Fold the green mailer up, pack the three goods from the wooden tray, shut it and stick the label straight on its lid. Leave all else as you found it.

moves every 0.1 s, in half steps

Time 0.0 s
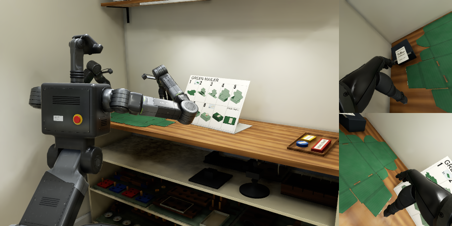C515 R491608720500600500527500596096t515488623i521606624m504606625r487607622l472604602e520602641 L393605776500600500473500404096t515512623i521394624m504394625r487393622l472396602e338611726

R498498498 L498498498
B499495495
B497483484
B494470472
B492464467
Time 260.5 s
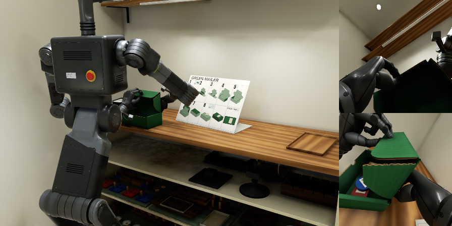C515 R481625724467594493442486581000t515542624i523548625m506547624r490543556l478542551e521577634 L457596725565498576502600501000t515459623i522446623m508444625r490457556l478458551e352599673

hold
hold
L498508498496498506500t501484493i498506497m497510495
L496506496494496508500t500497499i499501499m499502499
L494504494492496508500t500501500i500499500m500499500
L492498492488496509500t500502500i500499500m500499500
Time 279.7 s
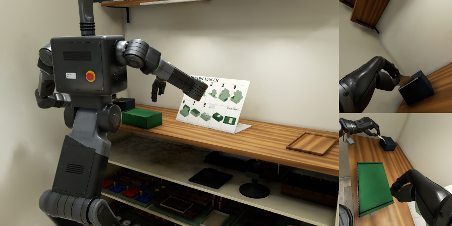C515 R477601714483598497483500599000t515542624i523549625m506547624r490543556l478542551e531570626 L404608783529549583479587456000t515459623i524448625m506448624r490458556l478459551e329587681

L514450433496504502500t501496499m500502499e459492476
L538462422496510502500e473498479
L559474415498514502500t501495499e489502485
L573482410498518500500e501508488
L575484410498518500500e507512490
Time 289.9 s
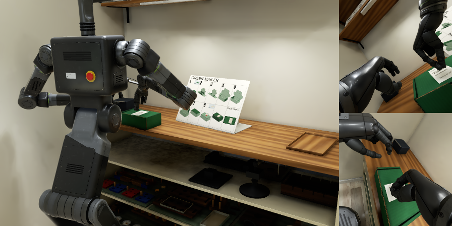C515 R451612709483598497481500598000t515543624i523549625m506547623r490543556l478542551e519581630 L423602725545563563459578452023t515473624i524434626m506434625r490460566l479460559e314584668

R571430450506518502500
R570434452506518502500
R546456467
R517482487500504500500
hold
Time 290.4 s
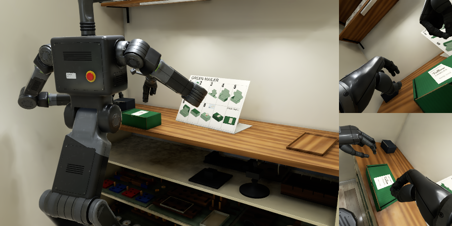C515 R465598699482598504493495600000t515543624i523549625m506547623r490543556l478542551e529576620 L424602724545563564459578452023t515473624i524434626m506434625r490460566l479460559e314584668

hold
R500498502500500500500
R502498500
R508496496502502500500t502516493i498493497m499496497 L500496500t500503501i500496500m500496501
R543486484508506500500t501504498i500503501m500506501r500499502l501499501e530476458 L495488512506496498500t500509501i500491500m500491501
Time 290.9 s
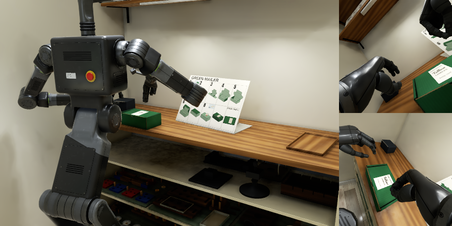C515 R465598699482598504494495600000t515543624i523549625m506547623r490543556l478542551e529576620 L423602725545563564459578452025t515473624i524434626m506433625r490460566l479460559e314584668

R582474469514510497500t499480502i502523503m502526504r500499504l501499503 L489480527514494495500t500514500i500486500m500486500
R606468462518512497500t500466501i501533501m501538502r500497507l501497506 L486476533518492493500
R608466462518514497500t499464501i501534500m500530501r500498508l501498507 L486474533518492491500
R604466464518514497500t500478499i499519498m499518498r500499505 L484474533518492491500t500502500
R594468467516512497500i499508498r500500502l500500502 L482478533516492493500
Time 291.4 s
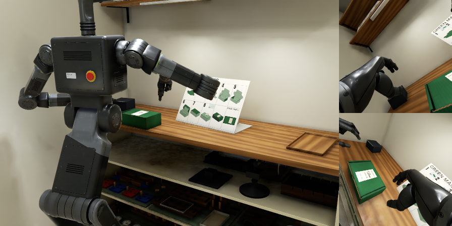C515 R487591692486597518503482598058t515511625i525584627m507583626r490540564l479539558e542562596 L421596732544552573466585460052t515487624i524420626m506420625r490460566l479460559e314585667

R559480479510508497500r500500501l500500501 L487486521510494495500
R522490491r500500501 L495494510
R502498500
hold
hold
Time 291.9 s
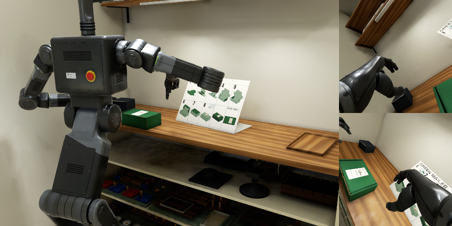C515 R497588689488596525507476597068t515505624i524588625m506588625r490540566l479539560e544554587 L419594736543547577469588464052t515487624i524420626m506420625r490460566l479460559e315585667

hold
hold
R500500502 L498498500
R500500504
hold
R500500502
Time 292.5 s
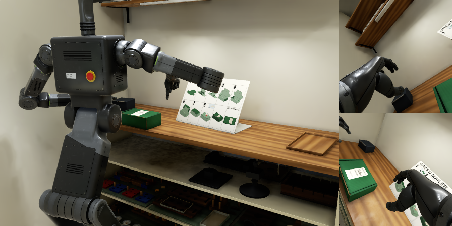C515 R497588689488596525507476597068t515505624i524588625m506588625r490540566l479539560e544554588 L418594736543547577469588464052t515487624i524420626m506420625r490460566l479460559e315585667

hold
hold
hold
hold
hold
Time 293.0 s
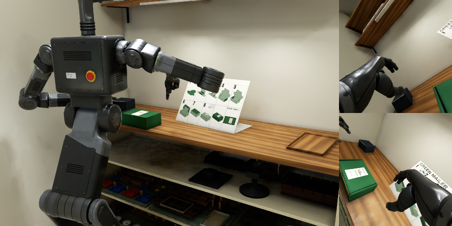C515 R497588689488596525507476597068t515505624i524588625m506588625r490540566l479539560e544554588 L418594736543547577469588464052t515487624i524420626m506420625r490460566l479460559e315585667

hold
hold
hold
hold
hold
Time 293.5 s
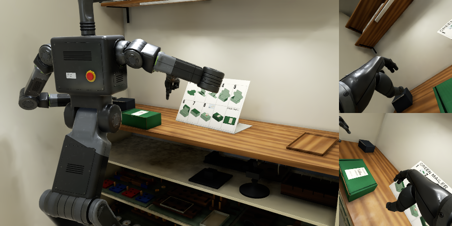C515 R497588689488596525507476597068t515505624i524588625m506588625r490540566l479539560e544554588 L418594736543547577469588464052t515487624i524420626m506420625r490460566l479460559e315585667

done
